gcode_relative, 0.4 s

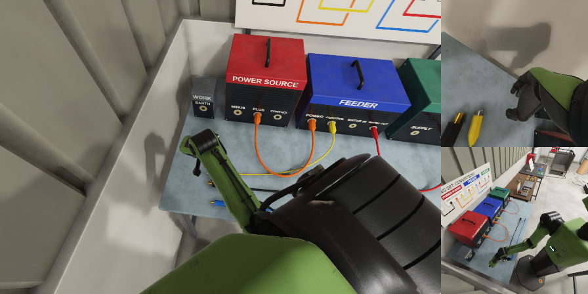R 491 -185 101, 3 -38 -93, 86 48 -16, 37, tips 15 21 124, 23 73 125, 6 73 126, -10 40 66. Base. Head -33 58. Camera 108 -38 800, 44 -29 -85, -55 -84 0

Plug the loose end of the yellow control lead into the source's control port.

G91 G1 X-6.4 Y-3.9 Z-4.9 A8.7 B-3.2 C-13.8 S37.0
M100 (middle) -0.5 -1.0 -0.9
